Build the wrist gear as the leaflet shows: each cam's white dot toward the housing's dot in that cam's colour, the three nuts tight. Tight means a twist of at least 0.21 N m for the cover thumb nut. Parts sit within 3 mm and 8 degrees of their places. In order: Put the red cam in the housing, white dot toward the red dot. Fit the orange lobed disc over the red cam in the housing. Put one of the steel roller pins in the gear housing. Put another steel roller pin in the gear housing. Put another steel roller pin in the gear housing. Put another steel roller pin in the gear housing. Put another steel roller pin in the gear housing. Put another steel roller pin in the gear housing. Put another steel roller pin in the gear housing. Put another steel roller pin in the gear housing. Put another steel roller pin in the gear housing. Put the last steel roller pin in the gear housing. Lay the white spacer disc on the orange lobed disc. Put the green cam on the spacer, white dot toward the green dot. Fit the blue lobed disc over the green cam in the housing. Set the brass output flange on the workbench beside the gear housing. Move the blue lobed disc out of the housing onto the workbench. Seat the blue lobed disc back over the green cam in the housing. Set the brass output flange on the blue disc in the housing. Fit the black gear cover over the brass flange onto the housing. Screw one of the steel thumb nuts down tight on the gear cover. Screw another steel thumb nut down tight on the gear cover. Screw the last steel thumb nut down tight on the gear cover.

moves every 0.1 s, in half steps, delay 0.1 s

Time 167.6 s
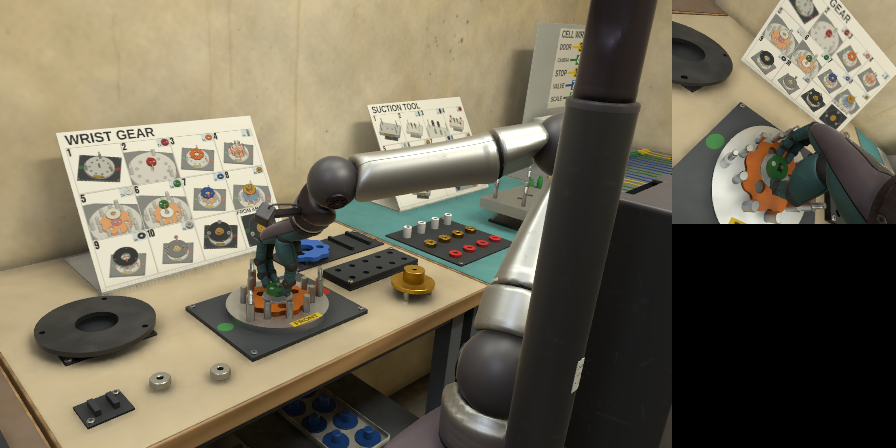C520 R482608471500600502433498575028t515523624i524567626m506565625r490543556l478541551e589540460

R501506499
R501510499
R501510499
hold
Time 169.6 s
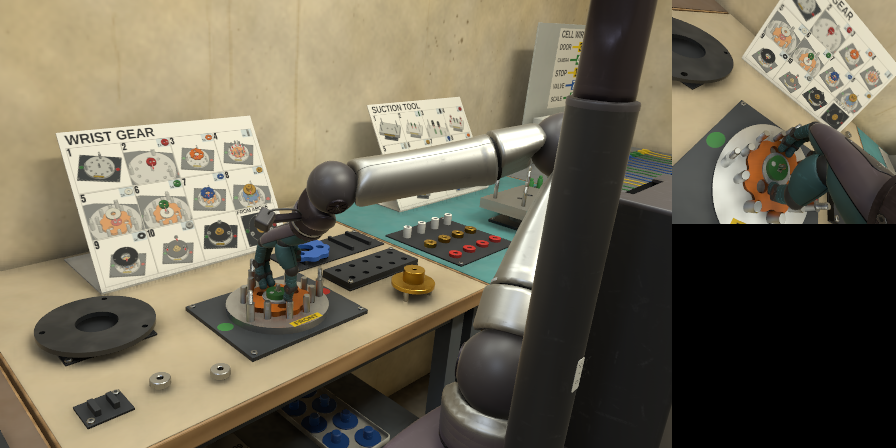C520 R482609471500600502433498574045t515517624i523577626m506577625r490541564l478540558e589541461

R501462504500498500500r500499501
R504456533500484500500r500499501
R507462564500470500500
R509476595500458500500l501499501e542586565
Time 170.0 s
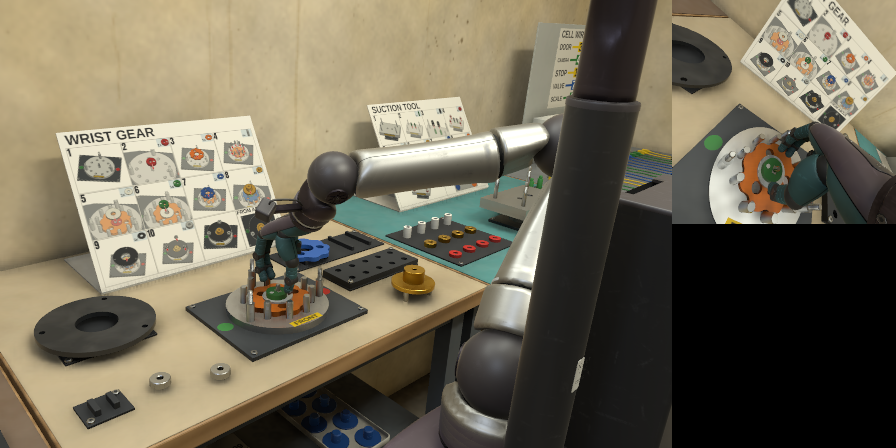C520 R482605472500600502432498573045t515517624i523577626m506577625r490540566l478540559e590542461

R510490613500452500500e536602574
R510498619499450501500e526610575
R510500622499450501500e515608569
R510500622500450500500e499604565
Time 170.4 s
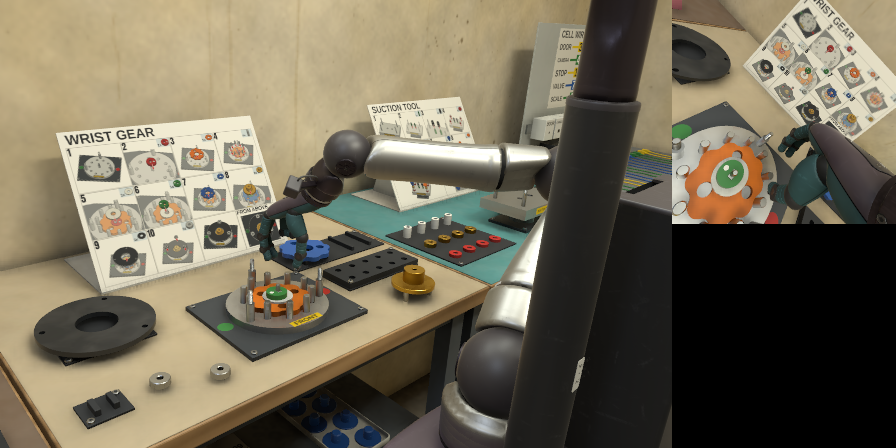C520 R483602489500600501416499553045t515517624i523577626m506577625r490540566l479539560e596557472

R509500620500450500500e484598561
R510502619500450500500e468590556
R510502619500450500500
R510504619501450501500
